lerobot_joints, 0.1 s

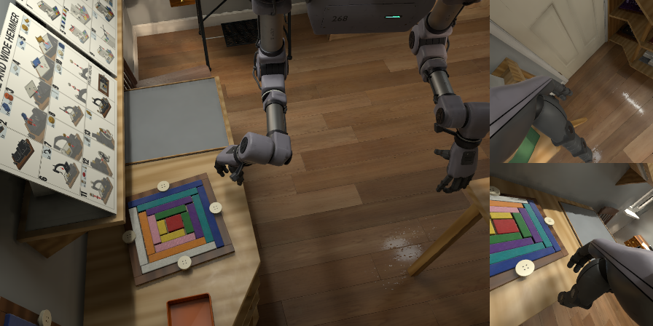R joints -19 -3 110 -28 -111 126, 220 -339 908, 6 8 -100, -66 -75 -10, 49, tips 15 15 125, 23 79 125, 5 79 125, -11 40 66, -27 37 59. L joints -32 9 126 6 -80 6, 224 299 915, -39 0 -92, -92 -1 39, 96, tips 15 12 123, 26 -105 124, 5 -106 125, -16 -106 122, -40 -102 103. Torso joints 705. Base. Camera 842 -285 1881, -57 -1 -82, 2 100 -3
{"right_j1.pos": -18.8, "right_j2.pos": -2.9, "right_j3.pos": 109.5, "right_j4.pos": -27.6, "right_j5.pos": -110.5, "right_j6.pos": 125.6, "right_grip.pos": 51, "right_thumb_x.pos": 15.3, "right_thumb_y.pos": 15.0, "right_thumb_z.pos": 124.8, "right_index_x.pos": 23.4, "right_index_y.pos": 78.7, "right_index_z.pos": 125.1, "right_middle_x.pos": 5.0, "right_middle_y.pos": 78.6, "right_middle_z.pos": 125.5, "right_ring_x.pos": -11.3, "right_ring_y.pos": 39.8, "right_ring_z.pos": 66.0, "right_little_x.pos": -27.0, "right_little_y.pos": 37.4, "right_little_z.pos": 59.2, "left_j1.pos": -31.7, "left_j2.pos": 8.8, "left_j3.pos": 126.1, "left_j4.pos": 6.0, "left_j5.pos": -79.8, "left_j6.pos": 5.9, "left_grip.pos": 100, "left_thumb_x.pos": 15.0, "left_thumb_y.pos": 12.0, "left_thumb_z.pos": 123.1, "left_index_x.pos": 25.9, "left_index_y.pos": -105.4, "left_index_z.pos": 124.4, "left_middle_x.pos": 5.0, "left_middle_y.pos": -106.2, "left_middle_z.pos": 125.3, "left_ring_x.pos": -16.1, "left_ring_y.pos": -106.3, "left_ring_z.pos": 121.7, "left_little_x.pos": -39.7, "left_little_y.pos": -102.0, "left_little_z.pos": 103.2, "t1.pos": 705.0, "forward.pos": 0.0, "left.pos": 0.0, "turn_left.pos": 0.0}

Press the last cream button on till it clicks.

{"right_j1.pos": -24.2, "right_j2.pos": -5.9, "right_j3.pos": 113.6, "right_j4.pos": -30.4, "right_j5.pos": -108.8, "right_j6.pos": 125.0, "right_grip.pos": 51, "right_thumb_x.pos": 15.4, "right_thumb_y.pos": 15.1, "right_thumb_z.pos": 124.8, "right_index_x.pos": 23.6, "right_index_y.pos": 78.3, "right_index_z.pos": 125.9, "right_middle_x.pos": 5.0, "right_middle_y.pos": 78.9, "right_middle_z.pos": 125.7, "right_ring_x.pos": -11.5, "right_ring_y.pos": 39.7, "right_ring_z.pos": 65.5, "right_little_x.pos": -27.3, "right_little_y.pos": 37.5, "right_little_z.pos": 58.6, "left_j1.pos": -31.6, "left_j2.pos": 8.7, "left_j3.pos": 126.1, "left_j4.pos": 5.9, "left_j5.pos": -79.8, "left_j6.pos": 5.8, "left_grip.pos": 100, "left_thumb_x.pos": 15.0, "left_thumb_y.pos": 12.0, "left_thumb_z.pos": 123.1, "left_index_x.pos": 25.9, "left_index_y.pos": -105.4, "left_index_z.pos": 124.4, "left_middle_x.pos": 5.0, "left_middle_y.pos": -106.2, "left_middle_z.pos": 125.3, "left_ring_x.pos": -16.1, "left_ring_y.pos": -106.3, "left_ring_z.pos": 121.7, "left_little_x.pos": -39.7, "left_little_y.pos": -102.0, "left_little_z.pos": 103.2, "t1.pos": 705.0, "forward.pos": 0.0, "left.pos": -0.2, "turn_left.pos": 0.0}
